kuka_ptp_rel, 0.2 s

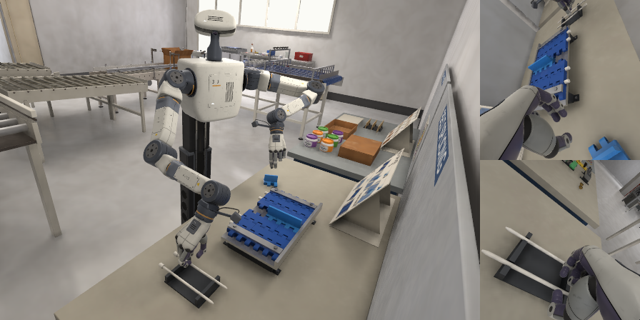R joints 41 30 -29 62 4 -90 87, 632 -453 47, 0 0 -100, 19 -98 0, 12, tips 18 28 106, 18 66 108, 6 43 75, -10 40 67, -22 39 60. L joints 81 51 -108 134 33 -56 53, 417 103 141, 11 10 -99, -70 71 0, 25, tips 15 -27 124, 24 -67 125, 6 -67 125, -10 -40 66, -21 -39 60. Torso joints 840. Base. Camera 1164 -765 709, -67 59 -44, 63 77 8

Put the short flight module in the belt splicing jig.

R: PTP_REL {A1 0.19, A2 0.01, A3 0.01, A4 -0.03, A5 0.05, A6 -0.15, A7 -0.16}
R: GRIP(11.9)
L: PTP_REL {A1 -3.50, A2 4.66, A3 -2.29, A4 3.11, A5 -6.73, A6 0.09, A7 3.08}
L: GRIP(25.4)
SET_torso({t1 -2.2})
